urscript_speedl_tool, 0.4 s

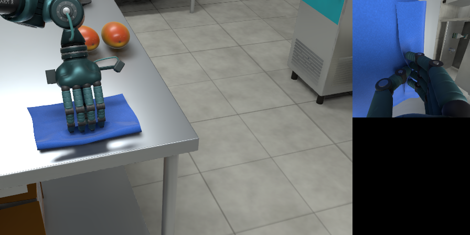R -180 638 845, 17 86 -47, 29 -50 -81, 0, tips 0 -10 146, 35 -2 146, 12 4 149, -12 4 148, -35 -2 146. Camera 1566, 2 59 81, 100 -4 0

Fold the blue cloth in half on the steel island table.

speedl(in_tool([0.000, -0.079, -0.077, 0.54, -0.02, 0.01]), a=5)
rq_move(255)
set_thumb([0.000, 0.000, 0.000])
set_index([0.000, 0.000, 0.000])
set_middle([0.000, 0.000, 0.000])
set_ring([0.000, 0.000, 0.000])
set_little([0.000, 0.000, 0.000])
